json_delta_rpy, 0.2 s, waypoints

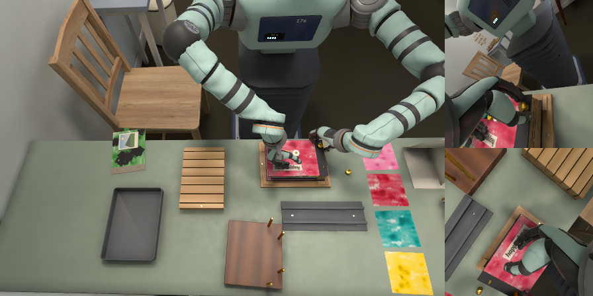R 549 -1 91, 18 80 -57, -13 -55 -82, 37, tips 13 15 105, 20 63 105, 6 65 106. L 479 101 73, 0 0 -100, 75 67 0, 29, tips 13 -20 104, 20 -60 106, 6 -63 106. Base. Camera 893 -164 883, -45 -6 -89, -2 100 -5

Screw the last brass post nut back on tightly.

{"right": {"position": {"x": 0.6, "y": -0.2, "z": -2.5}, "rotation": {"roll": 0.2, "pitch": 0.0, "yaw": 0.0}, "grip": 0.50, "thumb": {"thumb_x": 0.1, "thumb_y": 0.6, "thumb_z": -0.1}, "index": {"index_x": 0.0, "index_y": 0.2, "index_z": 0.0}, "middle": {"middle_x": -0.9, "middle_y": 7.1, "middle_z": 1.0}}, "left": {"position": {"x": 0.8, "y": -1.0, "z": 12.4}, "rotation": {"roll": 0.1, "pitch": 0.1, "yaw": 0.0}, "grip": 0.33, "thumb": {"thumb_x": 0.2, "thumb_y": 0.8, "thumb_z": -0.7}, "index": {"index_x": 0.0, "index_y": 0.8, "index_z": -0.1}, "middle": {"middle_x": -0.1, "middle_y": 3.7, "middle_z": -0.4}}, "base": {"forward": 0.3, "left": -0.1, "turn_left": 0.0}}
